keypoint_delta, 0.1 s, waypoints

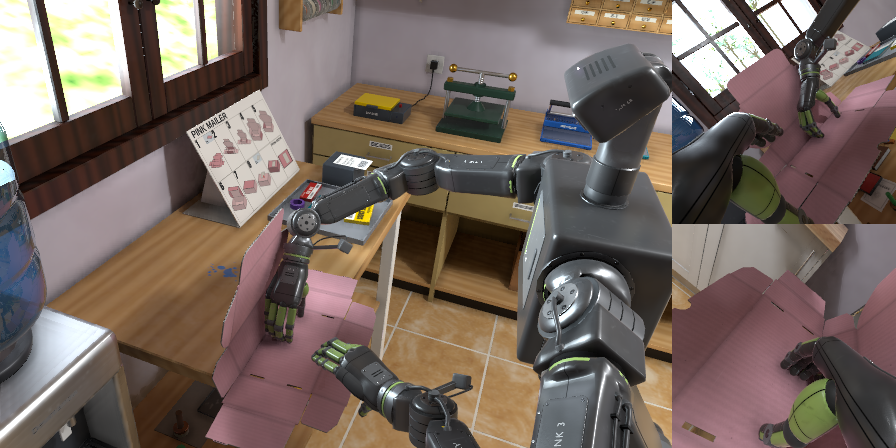R -52 806 904, 2 100 -2, -29 -1 -96, 70, tips 15 5 125, 21 90 125, 4 90 125, -12 90 122, -27 91 109. L 55 718 668, -36 82 45, 51 58 -64, 96, tips 15 12 123, 21 -106 124, 4 -107 125, -13 -107 122, -28 -104 102. Base. Camera 1644, 3 52 86, 100 -5 0

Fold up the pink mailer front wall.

R503508500502500507499501498t504498500i500501500m499502501r500500500l500502499 L501502505497496503505508492t500488501i500511501m500508500r500509500l500506503 B500500500
